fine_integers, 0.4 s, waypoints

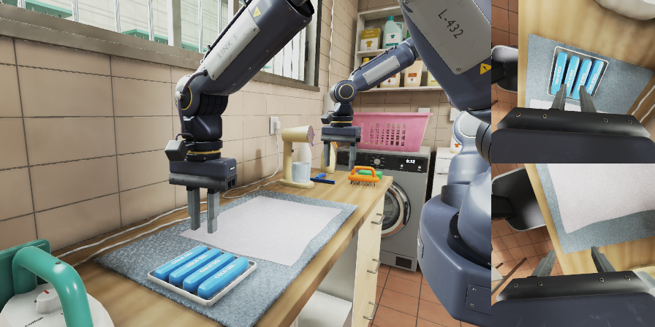R 413 -251 145, -1 0 -100, 99 -17 -1, 70. L 514 301 106, 0 0 -100, 99 15 0, 24. Base. Camera 187 697 305, 51 -84 -17, -86 -52 1
41334,-25120,14453,-23999,-20178,38,7000,51376,30051,10617,20474,23781,-5,2406,0,0,0

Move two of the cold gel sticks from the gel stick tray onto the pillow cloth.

41035,-27346,12446,-22258,-22171,-24,7000,51865,29486,8099,22431,21906,-3,2405,7,1,-3
